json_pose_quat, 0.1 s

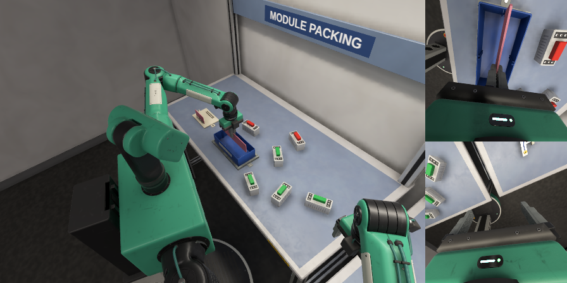R 481 -294 1140, 0 0 -100, 0 -100 0, 110. L 405 416 976, -1 1 -100, 97 24 0, 2. Base. Camera 164 -424 1844, 11 69 -71, 94 -30 -15
{"right": {"position": [0.481, -0.294, 1.140], "rotation": [0.001, 1.000, 0.000, -0.001], "gripper": 0.110}, "left": {"position": [0.405, 0.416, 0.976], "rotation": [0.004, -0.615, -0.788, -0.001], "gripper": 0.002}, "base": [0.000, 0.000, 0.000]}

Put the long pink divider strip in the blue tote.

{"right": {"position": [0.480, -0.293, 1.141]}, "left": {"position": [0.403, 0.417, 0.971], "rotation": [0.001, -0.615, -0.788, 0.001], "gripper": 0.000}}
